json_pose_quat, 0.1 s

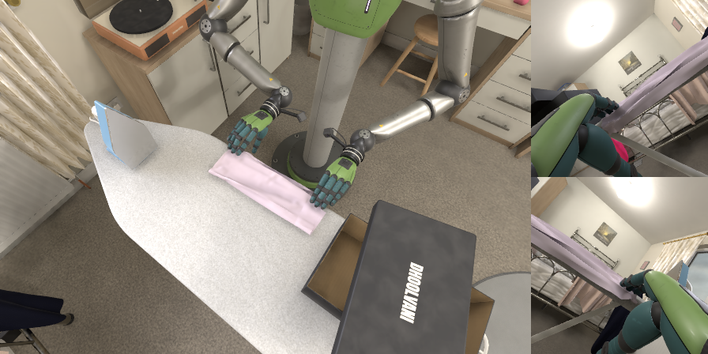R 525 -95 845, 76 -8 -64, 64 -7 76, 96, tips 15 -12 123, 21 106 124, 4 107 125, -13 107 121, -28 104 102. L 555 175 844, 77 -8 -63, -63 5 -78, 96, tips 15 13 123, 21 -106 124, 4 -107 125, -13 -107 122, -28 -104 102. Camera 900 217 1588, -39 -25 -89, -51 86 -2
{"right": {"position": [0.525, -0.095, 0.845], "rotation": [0.314, 0.675, 0.606, 0.281], "gripper": 0.096, "thumb": [0.015, -0.012, 0.123], "index": [0.021, 0.106, 0.124], "middle": [0.004, 0.107, 0.125], "ring": [-0.013, 0.107, 0.121], "little": [-0.028, 0.104, 0.102]}, "left": {"position": [0.555, 0.175, 0.844], "rotation": [0.285, -0.609, 0.666, -0.322], "gripper": 0.096, "thumb": [0.015, 0.013, 0.123], "index": [0.021, -0.106, 0.124], "middle": [0.004, -0.107, 0.125], "ring": [-0.013, -0.107, 0.122], "little": [-0.028, -0.104, 0.102]}}

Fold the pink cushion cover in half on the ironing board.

{"right": {"position": [0.536, -0.097, 0.844], "rotation": [0.312, 0.676, 0.607, 0.279], "index": [0.021, 0.105, 0.125], "middle": [0.004, 0.105, 0.126], "ring": [-0.013, 0.106, 0.121]}, "left": {"position": [0.569, 0.173, 0.844], "rotation": [0.284, -0.609, 0.667, -0.322], "thumb": [0.015, 0.012, 0.123], "middle": [0.005, -0.106, 0.125], "ring": [-0.013, -0.106, 0.122], "little": [-0.028, -0.104, 0.103]}}
